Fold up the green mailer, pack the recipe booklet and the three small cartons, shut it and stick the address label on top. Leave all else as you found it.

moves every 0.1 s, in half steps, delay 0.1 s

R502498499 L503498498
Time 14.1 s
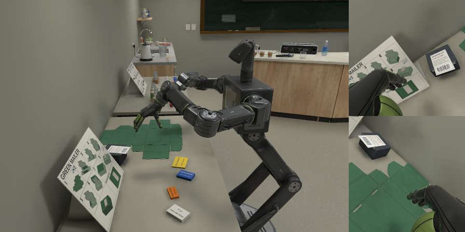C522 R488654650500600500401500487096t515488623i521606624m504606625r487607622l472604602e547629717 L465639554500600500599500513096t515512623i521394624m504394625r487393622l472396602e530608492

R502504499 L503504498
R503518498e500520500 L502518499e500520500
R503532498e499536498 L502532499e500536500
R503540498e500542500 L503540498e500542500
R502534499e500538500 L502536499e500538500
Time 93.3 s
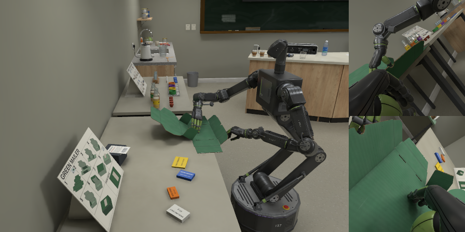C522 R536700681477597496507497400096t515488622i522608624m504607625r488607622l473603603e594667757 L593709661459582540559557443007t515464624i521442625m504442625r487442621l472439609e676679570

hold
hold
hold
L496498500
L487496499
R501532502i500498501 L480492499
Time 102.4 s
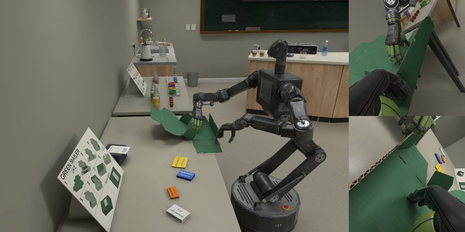C522 R536699680478597496507497400096t515487623i520603625m504606625r488607622l473603603e594667757 L576692625486598515566521428049t515485624i521421625m504421625r488421622l473417609e655645551

Ri501489503 L453500542500488500500l500501500
L466500555500492500500l500502500
Ri502489502 L478500562
L488502570500502500500
Rt507512503i503494501 L494502580499508498500i502490501m500497500
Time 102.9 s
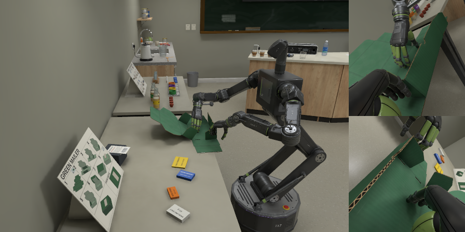C522 R535699680477597495507496400096t515490624i519597627m504606625r488607622l473603603e594667757 L567692637485598515572522434045t515486624i520429625m504422625r488420622l473418609e643654558

Ri503496501 L497502566497514499500i502492500m500499500
Rt507511502i503496501 L500502545498520501500i501494500
Rt507510502 L503500527500522500500
Rt507509502i503495501 L503500512502518499500
Rt507508502 L499500503500512500500i501500500
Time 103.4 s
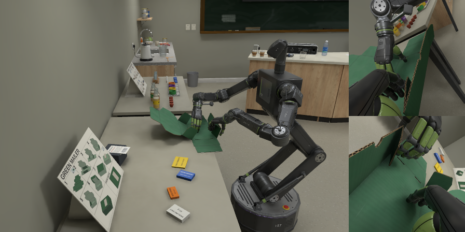C522 R535699680477597496507497400096t515490624i520598626m504606625r488607622l473603603e594666757 L567692650487598517560521423052t515486624i521417625m504420625r488420622l473418609e634659565

Li500501500
L501494497499500498500i500502500
Rt506508502i504495501 L503480493499498498500i500502500
Rt506507502 L507460488500496500500i500503500
Ri504494501 L512444482500494500500e508466478
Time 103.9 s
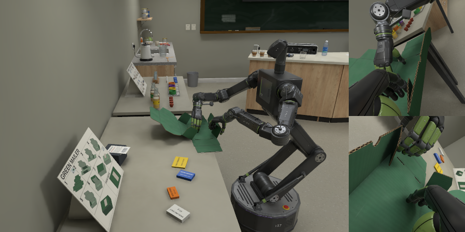C522 R535699680477597495507497400096t515490623i520597626m504606625r488607622l473603603e594667757 L568688649488598517559521422051t515486624i521419625m504420625r488420622l473418609e634657564

Ri504495501 L515444483500494500500i500502500
Rt506507502 L514456489502496499500i500502500
L508474495i500501500
Rt506506502
Ri504495501
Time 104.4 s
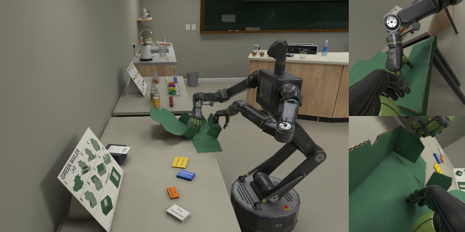C522 R535699680477597495507496400096t515489623i520597626m504606625r488607622l473603603e594667757 L572677646487598517561521424050t515486624i521421625m504420625r488420622l473418609e636651560

L496500500
Ri504494501
Rt506505501
hold
hold
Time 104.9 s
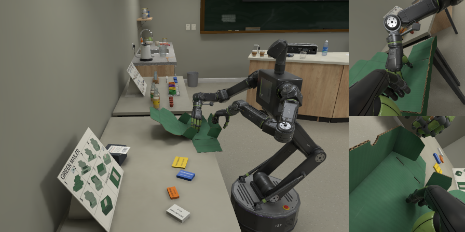C522 R535699680477597495507496400096t515489623i521597626m504606625r488607622l473603603e594667757 L572677646487598517561521424050t515486624i521421625m504420625r488420622l473418609e636650560

hold
hold
hold
Rt506507502
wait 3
Rt506506501
hold
Rt505505501
Ri504494502
Rt504504501
hold
Rt504503500
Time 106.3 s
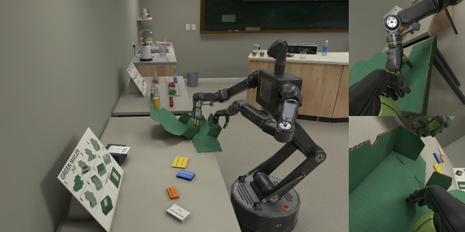C522 R535699680477597495506496400096t515489623i521597626m504606625r488607622l473603603e594667757 L572677646487598517561521424050t515486624i521421625m504420625r488420622l473418609e636650560

Ri504495501
Rt504503500
Rt506503500i504496500
Rt506503501i504497501
Rt504504501i504497501
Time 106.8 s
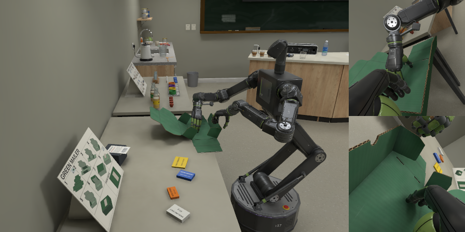C522 R535699680477597495506497400096t515489622i521597626m504606625r488607622l473603603e594667757 L572677646487598517561521424050t515486624i521421625m504420625r488420622l473418609e636650560

Ri504496501
Ri504498500
hold
Ri504498500
Ri504496501
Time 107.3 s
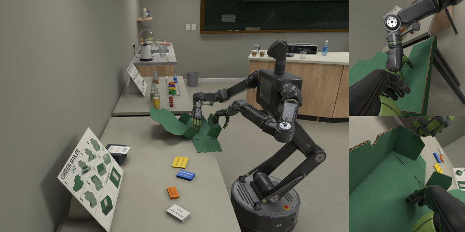C522 R535699680477597495506497400096t515489622i521598626m504606625r488607622l473603603e594667757 L572677646487598517561521424050t515486624i521421625m504420625r488420622l473418609e636650560

Ri504495502
Ri504494502
Ri504497501
hold
Ri504499500
hold
Ri504500500
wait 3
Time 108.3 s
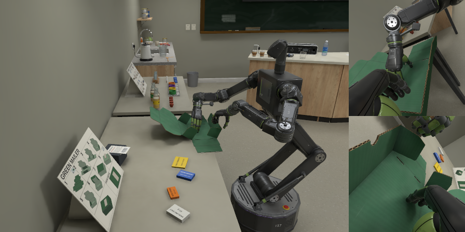C522 R535699680477597496506497400096t515489622i521598626m504606625r488607622l473603603e594667757 L572677646487598517561521424050t515486624i521421625m504420625r488420622l473418609e636650560

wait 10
L496500500498500501500t500501500i500498500m500499500r500499500l500499500
Ri504500500 L493502500495504503500t500513500i500486500m500487500r500487500l500492500
L487504501493508507500t500519500i500482500m500482500r500483500l500487497
L478506500490514514500i500484500r500485500
Ri504499500 L472508497484520520500r500492500l500492497
L469508496483524521500
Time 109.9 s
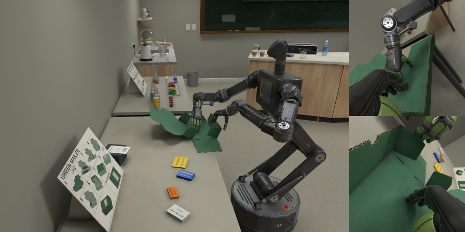C522 R535699680477597496506497400096t515489622i521598626m504606625r488607622l473603603e594667757 L569678646482597512555521419083t515502625i521404626m504404625r488404622l473408608e634651561

Ri504498501 L469508496481524522500m500499500
Ri504496502 L469510496481522522500
L469508496483522521500l499498499
Ri504498500 L471508495483524521500
Ri504500500 L471510495481524522500
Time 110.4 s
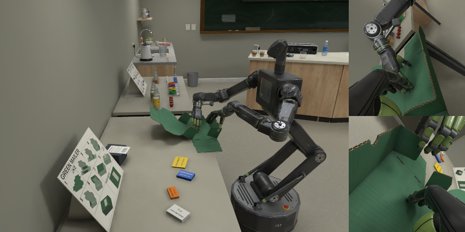C522 R535699680477597496506497400096t515489622i521598627m504606625r488607622l473603603e594667757 L561680644463593502532515406088t515505624i521401626m504402625r487401622l473403606e630651563

Ri505502499 L470512498483522521500
Ri505504498 L470516498486518519500
Ri505506498 L469528496489512512500
Ri505508498 L469536496494508506500
Ri505509497 L472540497
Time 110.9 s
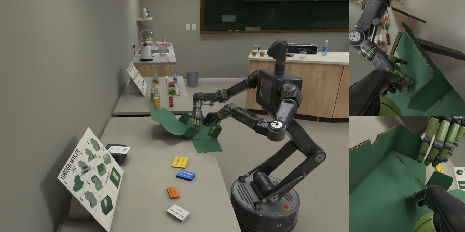C522 R535699680477597496506498400096t515489622i521597627m504606625r488607622l473603603e593667757 L552684643447585497512504401088t515505624i521401626m504402625r487401622l473403606e628652565

Ri505510497 L475540497
Ri504508497 L480536499
Ri504508497 L483528499
Ri502506497 L482524498
L478520500
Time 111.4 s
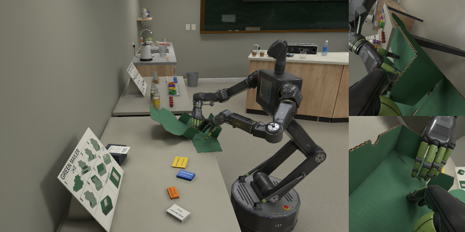C522 R535699680477597497506499400096t514489622i523605625m504606625r488607622l473603603e593666756 L546694642446584498510504401088t515505624i521401626m504402625r487401622l473403606e626655568

L478518500
Ri501506497 L480518499
L484518498
L490518499
Ri501507497 L494516502
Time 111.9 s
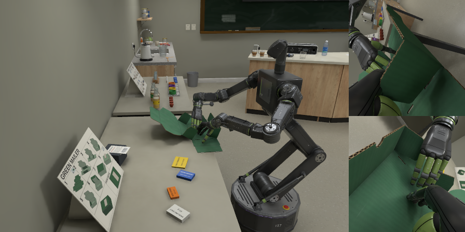C522 R535699680477597498507499400096t514489622i523605625m504606625r488607622l473603603e593666756 L541699642446584498510504401088t515505624i521401626m504402625r487401622l473403606e624657571

Ri500507497 L497520499i500501500
L496520498t502498501
Lt503498501
Lt504497501
Rm501500501
